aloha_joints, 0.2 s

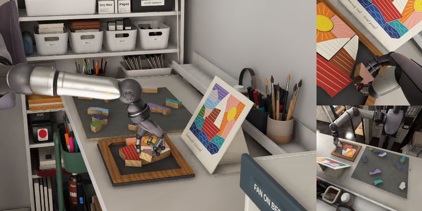R joints 142 71 24 65 -63 -61 -9, 480 -510 61, -24 10 -97, 96 -13 -25, 30, tips 13 17 104, 20 61 105, 6 60 105, -9 36 47. Torso joints 771. Base. Camera 120 -1856 675, 27 91 -32, 96 -28 0
[2.472, 1.238, 0.427, 1.140, -1.100, -1.061, -0.151, 0.38, 0.013, 0.017, 0.104, 0.020, 0.061, 0.105, 0.006, 0.060, 0.105, -0.009, 0.036, 0.047, 0.771, 0.000, 0.000, 0.000]

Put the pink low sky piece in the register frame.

[2.454, 1.242, 0.422, 1.147, -1.098, -1.037, -0.146, 0.19, 0.014, 0.028, 0.102, 0.020, 0.055, 0.104, 0.006, 0.054, 0.104, -0.009, 0.036, 0.047, 0.771, 0.000, 0.000, 0.000]
